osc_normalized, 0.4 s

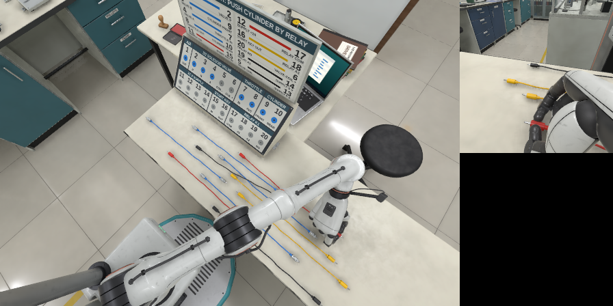R 612 -428 22, -2 -54 -84, -100 6 -2, 0, tips 25 51 154, 26 80 156, 9 64 89, -15 61 80, -32 59 72. Base. Camera 380 -139 892, 24 26 -93, 64 -76 -5

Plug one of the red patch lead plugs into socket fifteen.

[0.000, -0.059, -0.001, 0.000, 0.000, 0.000, 1.00, 0.000, 0.000, 0.000, 0.000, 0.000, 0.000, 0.000, 0.000, 0.000, 0.000, 0.000, 0.000, 0.000, 0.000, 0.000, 0.000, 0.000, 0.000]
